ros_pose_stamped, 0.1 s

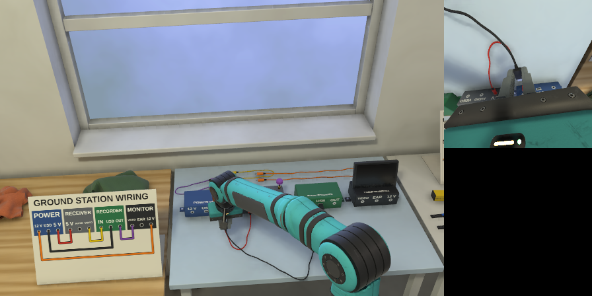R 431 536 89, 17 11 -98, -56 83 0, 16. Camera -576 39 1253, 72 36 -59, 42 -91 -3
pose: {position: {x: 0.4314, y: 0.5358, z: 0.0890}, orientation: {x: -0.293, y: 0.951, z: 0.029, w: 0.098}}
gripper: {position: 0.0161}

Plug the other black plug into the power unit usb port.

pose: {position: {x: 0.4475, y: 0.5961, z: 0.0702}, orientation: {x: -0.260, y: 0.960, z: 0.026, w: 0.102}}
gripper: {position: 0.0000}
